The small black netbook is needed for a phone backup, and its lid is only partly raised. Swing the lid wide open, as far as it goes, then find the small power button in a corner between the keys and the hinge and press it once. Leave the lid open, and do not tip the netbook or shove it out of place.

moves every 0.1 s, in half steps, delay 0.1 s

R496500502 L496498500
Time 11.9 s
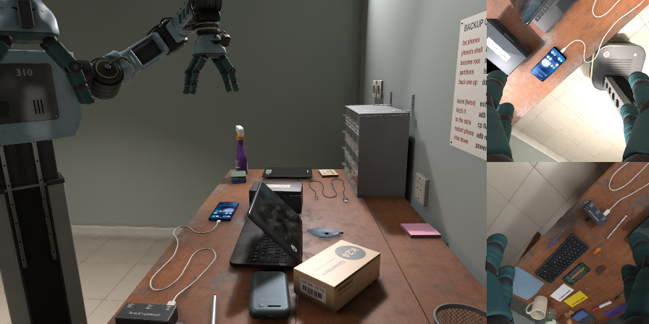C513 R424499378500600500581500558112t519434631i519566631m481566631r481434631e353462401 L479500487500600500419499441112t519566631i519434631m481434631r481566631e440457552

Lt500493503i500504502m500504502r500496502
Lt500467509i500512505m500512505r500488505
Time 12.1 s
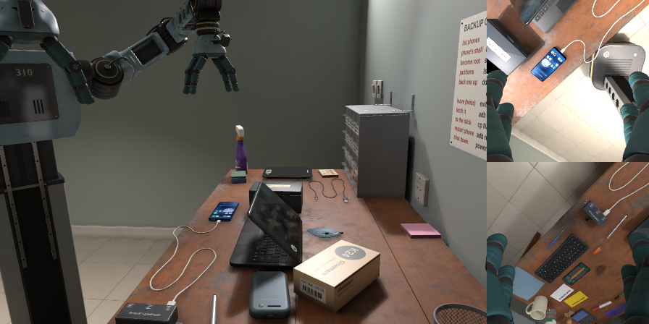C513 R424499378500600500581500558112t519434631i519566631m481566631r481434631e353462401 L479500487500600500419499441112t519565632i519435631m481435631r481565631e440457552

R494498500 Lt500440506i500540509m500540509r500460509
Lt500422492i500547507m500547507r500453507
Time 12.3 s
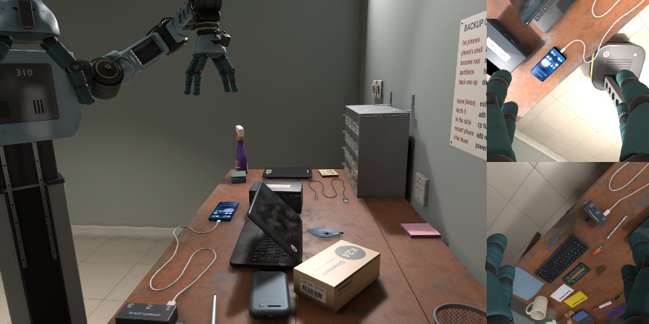C513 R424499378500600500581500558112t519434631i519566631m481566631r481434631e353462401 L479500487499600500419499441071t519535640i519447636m481447636r481553636e440457552

Lt500429477i500542503m500542503r500458503
Lt500458480i500527499m500527499r500474499
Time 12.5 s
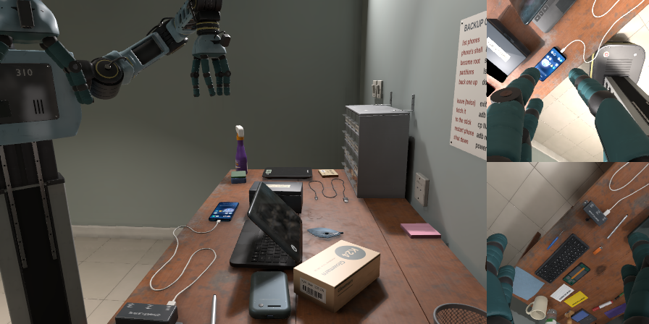C513 R424499378500600500581500558112t519434631i519566631m481566631r481434631e353462401 L479500487499600500419499441000t519485632i519475641m481477640r481523640e440457552

Lt500482488i500508500m500505500r500495500
Lt499486490i500516499m500502500r500498500
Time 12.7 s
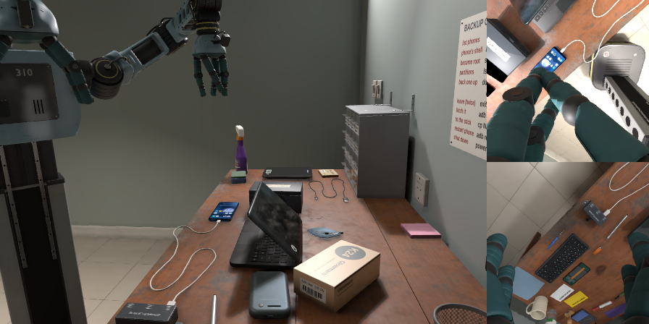C513 R424499378500600500581500558112t519434631i519566631m481566631r481434631e353462401 L479500487499600500419499441000t519481629i519470641m481487640r481514640e440457552

Lt495496495i500523492m500503495r500498495
Lt488509501i500518482m500504483r500497483
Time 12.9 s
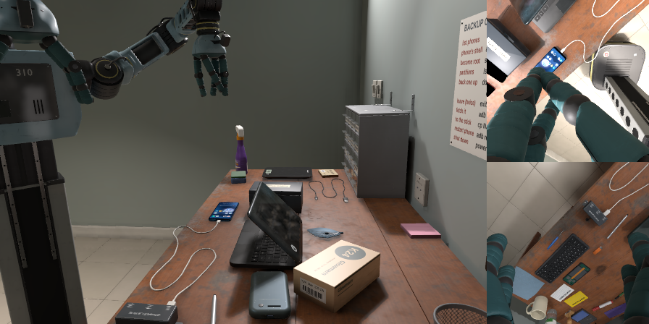C513 R424499378500600500581500558112t519434631i519566631m481566631r481434631e353462401 L479500487499600500419499441000t517482630i519472641m481487639r481513639e440457552

Lt486515501i500514469m500501470r500496470
Lt489515501i500509470m500497473r500502471
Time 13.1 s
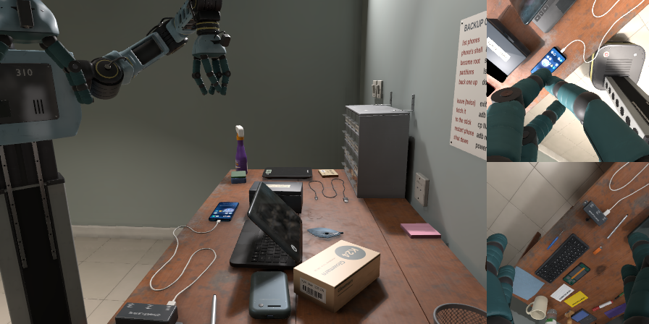C513 R424499378500600500581500558112t519434631i519566631m481566631r481434631e353462401 L479500487499600500419499441000t508490630i519481629m481491626r481509626e440457552

Lt495509500i500503481
Lt497506500i500500490
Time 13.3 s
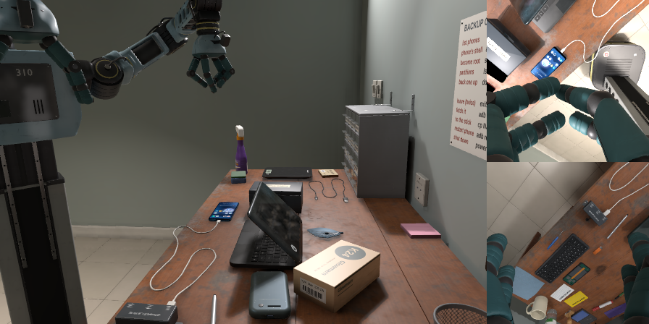C513 R424499378500600500581500558112t519434631i519566631m481566631r481434631e353462401 L479500487499600500419499441000t503498631i519486612m481489611r481511610e440457552

R496500502 Lt498501500i500500495m500497497r500502496
Lm500499496
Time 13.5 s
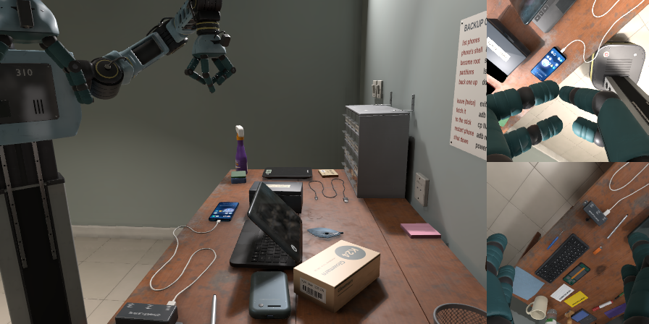C513 R424499378500600500581500558112t519434631i519566631m481566631r481434631e353462401 L479500487499600500419499441000t502500631i519486609m481487609r481513607e440457552

L498500498i500501497m500500497r500500499
L498508488496500500500
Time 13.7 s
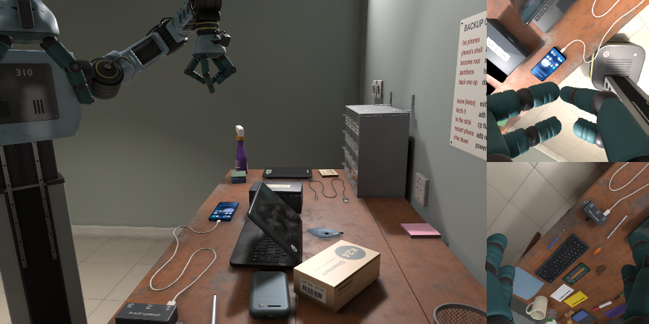C513 R424499378500600500581500558112t519434631i519566631m481566631r481434631e353462401 L479500487499600500419499441000t502499631i519486607m481487606r481513606e440457552

L500522470488498502500t499500500
L502538446478498506500t499500501i500501499e524520490
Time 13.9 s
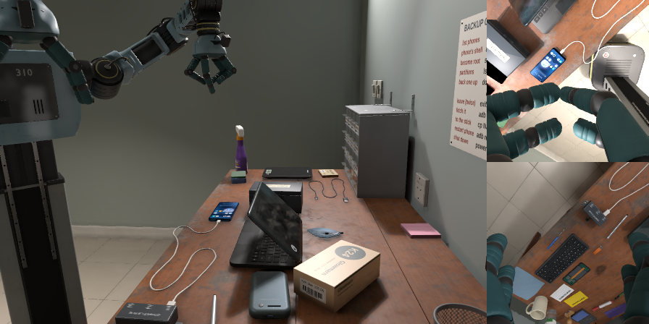C513 R424499378500600500581500558112t519434631i519566631m481566631r481434631e353462401 L479501485499600497419498441000t502499631i519487606m481487606r481513606e441458551

L504554420468496510500e532528486
L503568396458492514500t499500501e540538480
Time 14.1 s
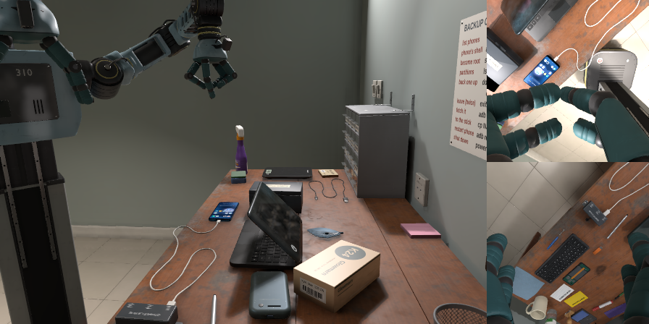C513 R424499378500600500581500558112t519434631i519566631m481566631r481434631e353462401 L480506478496599490420491441000t501499632i519487605m481487606r481513606e444460550

L499580374450486520500e546552480
L493588358440478526500e550566478
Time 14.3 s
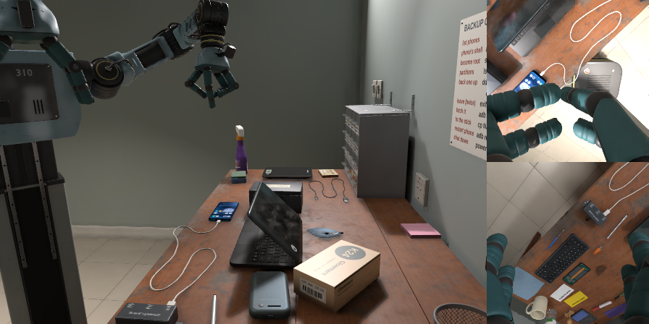C513 R424499378500600500581500558112t519434631i519566631m481566631r481434631e353463401 L480512468492597476423479440000t501499632i519487605m481487606r481513606e448464548

L487592346434470532500e550582478
L483592342428460538500e544594480
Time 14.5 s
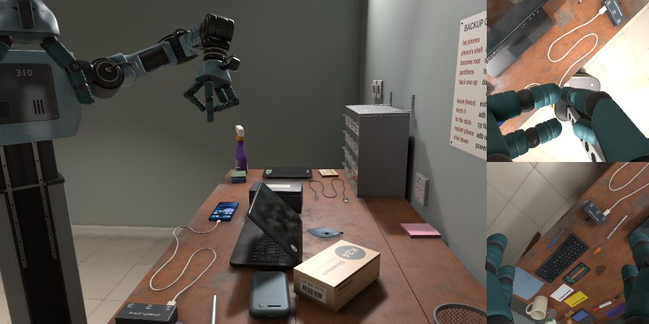C513 R424499378500600500581500558112t519434631i519566631m481566631r481434631e353462401 L479520454486590459430461440000t501499633i519487605m481487606r481513606e452470546

L483590344426448546500e538606478
L487586354424436554500
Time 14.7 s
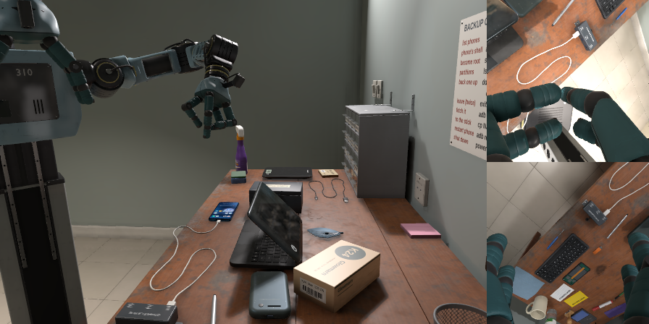C513 R424499378500600500581500558112t519434631i519566631m481566631r481434631e353462401 L478528440481577439445441442000t501499633i519487605m481487606r481513606e456480544

L495580368424424562500
L505566388426410576500e502624488
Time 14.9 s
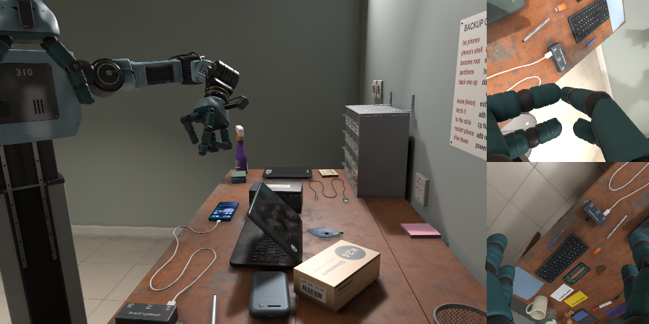C513 R424499378500600500581500558112t519434631i519566631m481566631r481434631e353462401 L477535428484558421469421448000t501499633i519487605m481487606r481513606e458490542

L512534410423394598500e488626492
L524486436419384630500e476622496
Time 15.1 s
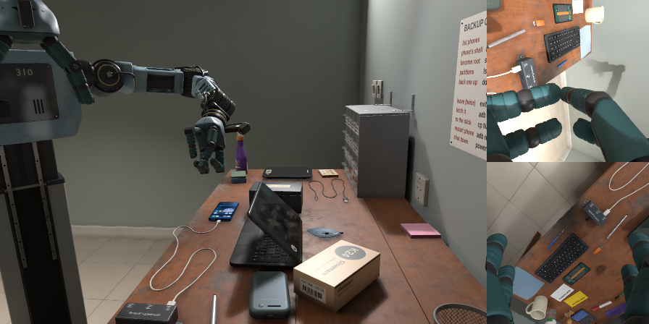C513 R424499378500600500581500558112t519434631i519566631m481566631r481434631e353462401 L478539419496537407505407463000t501499633i519487605m481487606r481513606e458500541

L538444468409384658500e466612498
L554430504399392671500e460604498
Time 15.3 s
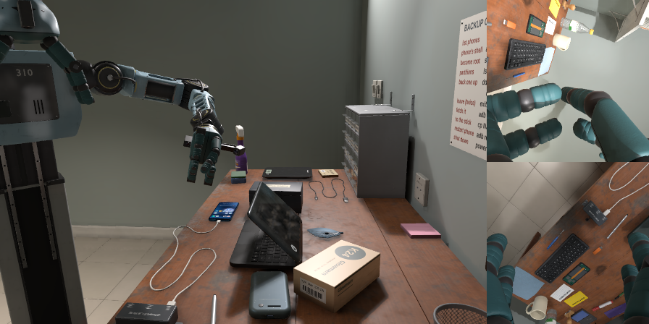C513 R424499378500600500581500558112t519434631i519566631m481566631r481434631e353462401 L482535414518516403553415496000t501499633i519487605m481487606r481513606e455509541

L562438538389400673500e456596498
L564462570383406667500e452590498
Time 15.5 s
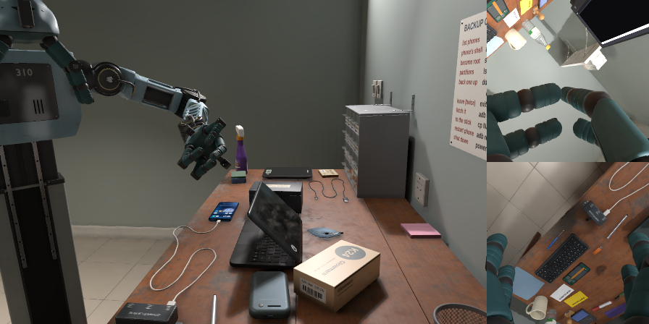C513 R424499378500600500581500558112t519434631i519566631m481566631r481434631e353462401 L487528416543502410582457538000t501499633i519487605m481487606r481513606e452517541

L559492594381408657500e448584498
L547522610385410645500e446576496
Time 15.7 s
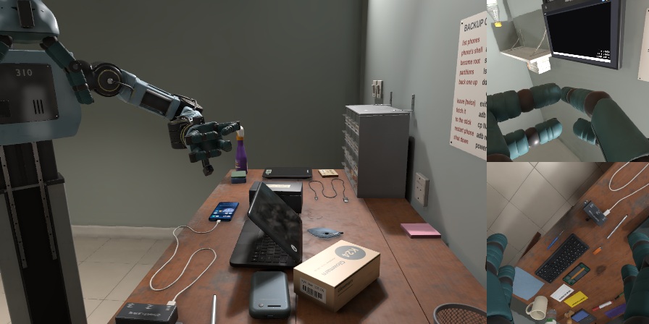C513 R424499378500600500581500558112t519434631i519566631m481566631r481434631e353462401 L494527424566500424575514565000t501499633i519487605m481487606r481513606e448523542

L531544618391410631500e448568496
L511560618399414615500e450558496
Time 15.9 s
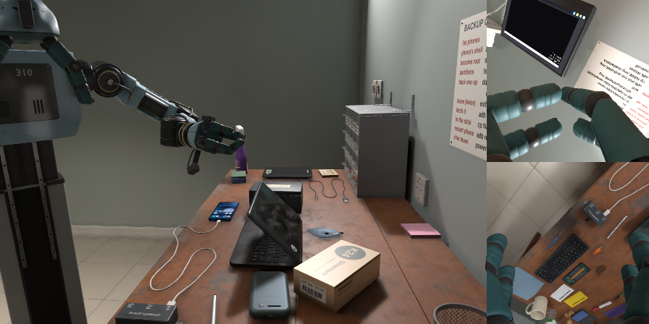C513 R424499378500600500581500558112t519434631i519566631m481566631r481434631e353462401 L498530434581509443541561568000t501499633i519487605m481487606r481513606e443529542

L493568612411416600500e454550496
L479568600426422584500e458544494
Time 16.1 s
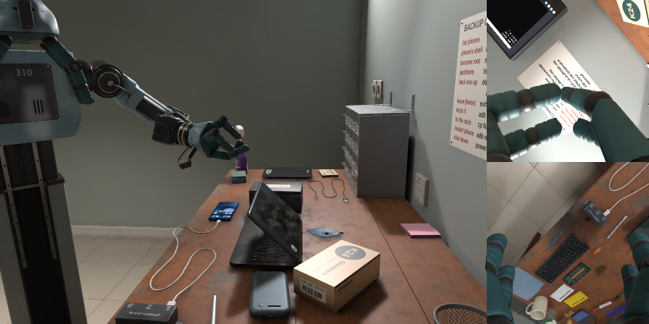C513 R424499378500600500581500558112t519434631i519566631m481566631r481434631e353462401 L498536444588523459502585552000t501499633i519487605m481487606r481513606e439533542

L472562586440430570500e464536492
L468550572454440554500e470528492
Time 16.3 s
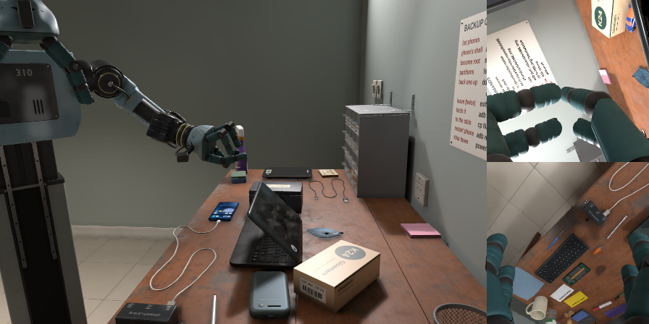C513 R424499378500600500581500558112t519434631i519566631m481566631r481434631e353462401 L496542452589536472473591533000t501499633i519487605m481487606r481513606e436536542

L470538554466452540500e478520494
L478526538478466528500e486514494
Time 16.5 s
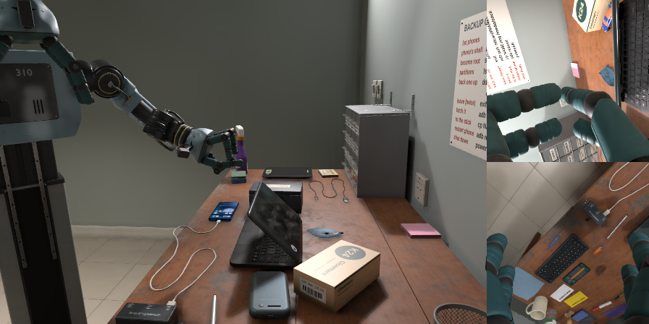C513 R424499378500600500581500558112t519434631i519566631m481566631r481434631e353462401 L494546458587545481458589517000t501499633i519487605m481487606r481513606e433538542

L486514522488480516500e494510494
hold
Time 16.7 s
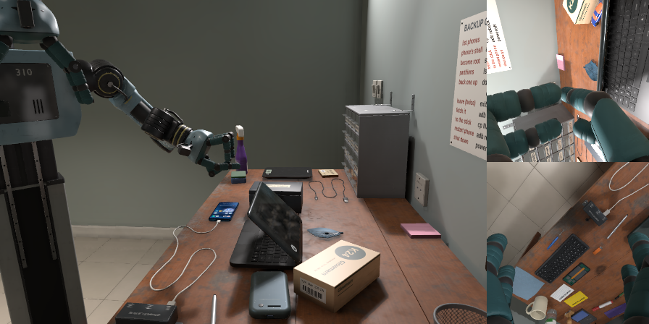C513 R424499378500600500581500558112t519434631i519566631m481566631r481434631e353462401 L492548460585550485451587509000t501499633i519487605m481487606r481513606e432539542

L496500504498496502500
hold
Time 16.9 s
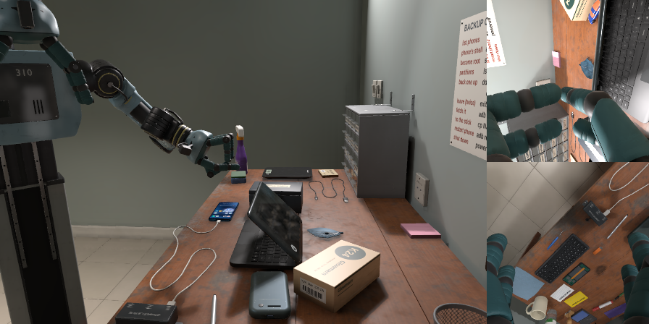C513 R424499378500600500581500558112t519434631i519566631m481566631r481434631e353462401 L492548460585551486450586508000t501499633i519487605m481487606r481513606e432539542

L496498500
hold
L498506500500500498500
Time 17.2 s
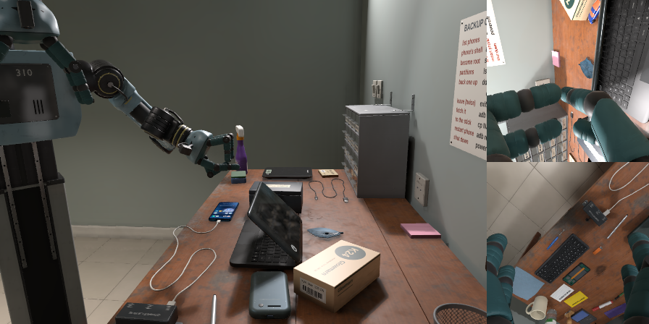C513 R424499378500600500581500558112t519434631i519566631m481566631r481434631e353462401 L492548460585551486450586508000t501499633i519487605m481487606r481513606e432539541

L498520502500500494500
L500536504498500488500
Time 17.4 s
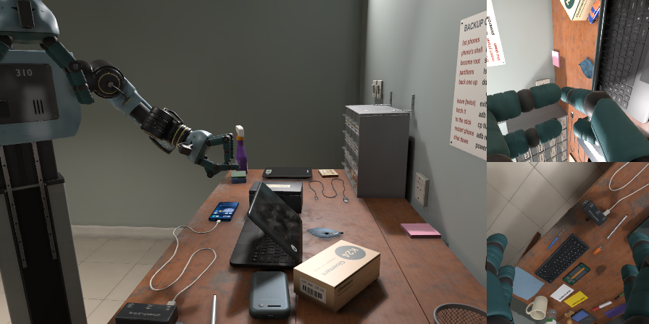C513 R424499378500600500581500558112t519434631i519566631m481566631r481434631e353462401 L492549460585550486450587508000t501499633i519487605m481487606r481513606e432539542

L502546506498500484500
L504554506496500482500
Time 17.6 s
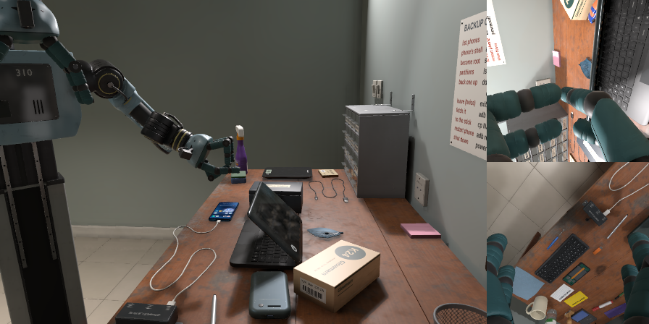C513 R424499378500600500581500558112t519434631i519566631m481566631r481434631e353462401 L493552461587547486454588507000t501499633i519487605m481487606r481513606e430540543

L504560506496500480500e478504512
L504566506496500480500e480506508
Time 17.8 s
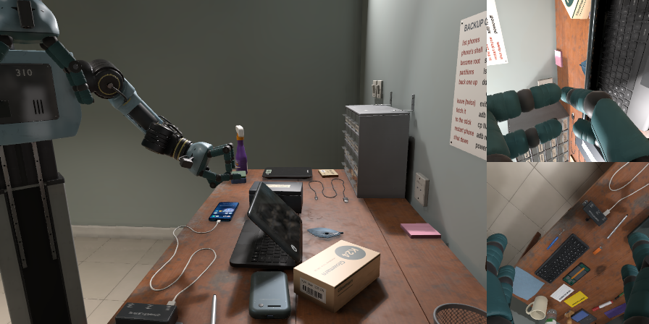C513 R424499378500600500581500558112t519434631i519566631m481566631r481434631e353462401 L493557461590542485459591506000t501499633i519487605m481487606r481513606e428540544

L504568508496500478500
L502568508498502480500
